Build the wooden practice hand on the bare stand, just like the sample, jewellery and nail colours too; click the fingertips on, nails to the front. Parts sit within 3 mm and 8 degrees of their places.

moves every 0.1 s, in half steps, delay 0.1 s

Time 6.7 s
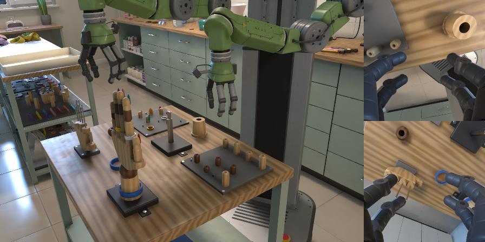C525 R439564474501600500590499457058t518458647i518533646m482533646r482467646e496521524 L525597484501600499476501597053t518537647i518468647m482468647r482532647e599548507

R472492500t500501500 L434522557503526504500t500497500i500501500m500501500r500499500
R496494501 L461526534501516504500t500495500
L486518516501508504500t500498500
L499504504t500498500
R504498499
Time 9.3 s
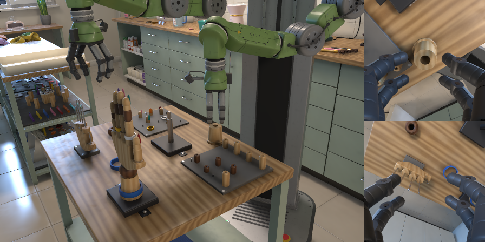C525 R433563474500600500590500457062t518461647i518539647m482539647r482461647e490519522 L522602481500600500507500600045t518531646i518470647m482470647r482530647e595550505

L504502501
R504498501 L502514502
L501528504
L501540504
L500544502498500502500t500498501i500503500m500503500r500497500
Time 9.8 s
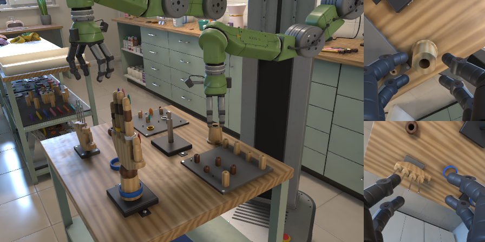C525 R433563474500600500590500457062t518461647i518539647m482539647r482461647e490519522 L522606481501600500506500600045t518531646i518470647m482470647r482530647e595552505

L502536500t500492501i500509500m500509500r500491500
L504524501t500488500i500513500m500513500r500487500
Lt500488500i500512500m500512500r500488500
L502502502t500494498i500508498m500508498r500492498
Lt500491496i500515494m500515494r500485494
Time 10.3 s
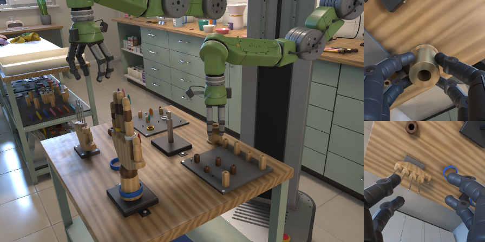C525 R433563474500600500590500457062t518461647i518539647m482539647r482461647e490519522 L522614481500600500506500600025t518521647i518479648m482479648r482521648e596554506

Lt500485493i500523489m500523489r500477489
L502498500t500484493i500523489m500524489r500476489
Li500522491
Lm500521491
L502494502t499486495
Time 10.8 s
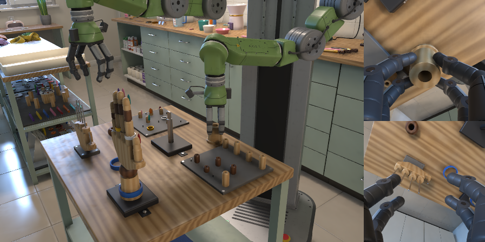C525 R433563474500600500590500457062t518461647i518539647m482539647r482461647e490519522 L522614481500600500506500600020t519518645i518482645m482482645r482519646e596554506

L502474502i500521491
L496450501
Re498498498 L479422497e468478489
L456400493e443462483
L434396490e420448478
